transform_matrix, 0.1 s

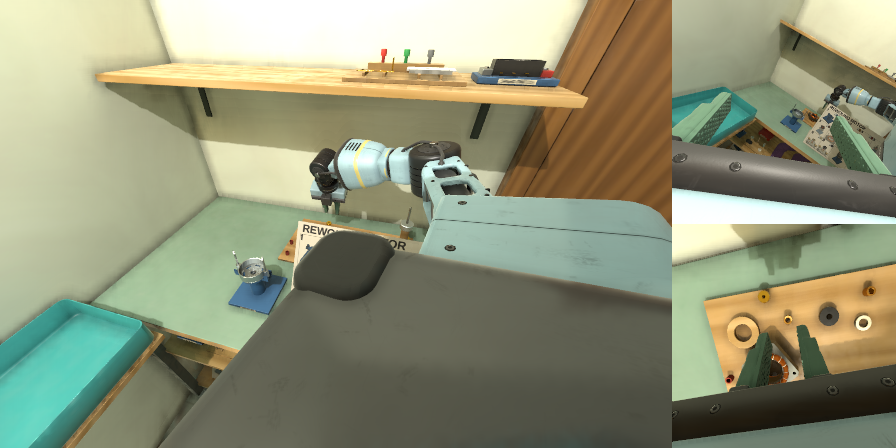R 440 -683 133, 7 -30 -95, -96 -27 1, 29. L 274 349 470, 62 -78 -7, -75 -62 21, 110. Base. Head -61 39. Camera 85 -75 631, 38 -68 -63, -87 -49 0
right matrix: 0.255 -0.964 0.074 0.440 -0.918 -0.266 -0.295 -0.683 0.305 0.007 -0.952 0.133; gripper: 0.029
left matrix: 0.206 -0.754 0.624 0.274 0.082 -0.622 -0.779 0.349 0.975 0.212 -0.066 0.470; gripper: 0.110
base: 0.000 0.000 0.000
head: -1.063 0.676

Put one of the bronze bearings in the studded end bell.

right matrix: 0.222 -0.973 0.068 0.438 -0.924 -0.232 -0.305 -0.692 0.313 0.005 -0.950 0.096
